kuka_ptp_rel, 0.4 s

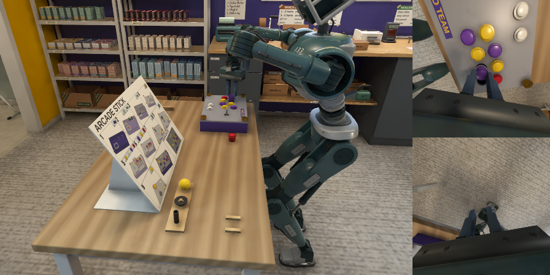R joints 113 95 -102 124 -85 100 82, 310 -410 122, 0 0 -100, -79 -61 0, 25. L joints 109 5 -105 97 -72 75 -28, 379 -55 97, 0 0 -100, 90 -43 0, 23. Torso joints 326. Base. Camera 378 1232 572, 8 -87 -49, -100 -10 0

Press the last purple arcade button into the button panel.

L: PTP_REL {A1 -0.89, A2 -0.21, A3 -0.80, A4 0.10, A5 -0.97, A6 -0.89, A7 0.30}
L: GRIP(0.2)
